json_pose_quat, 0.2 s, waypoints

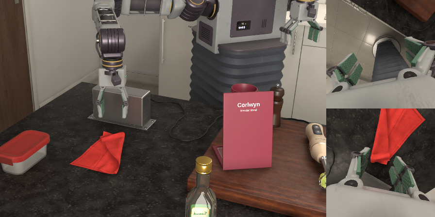R 442 -720 114, 6 -3 -100, -42 -91 0, 62. L 430 -6 270, 0 0 -100, 0 -100 0, 112. Camera 1790 -1124 761, -84 36 -41, 39 92 2
{"right": {"position": [0.442, -0.720, 0.114], "rotation": [0.007, 0.976, -0.215, 0.031], "gripper": 0.062}, "left": {"position": [0.430, -0.006, 0.270], "rotation": [0.001, -1.000, 0.000, 0.001], "gripper": 0.112}}

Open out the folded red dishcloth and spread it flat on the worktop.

{"right": {"position": [0.446, -0.729, 0.099], "rotation": [0.006, 0.987, -0.159, 0.021], "gripper": 0.052}, "left": {"rotation": [0.001, -1.000, 0.000, 0.000]}}
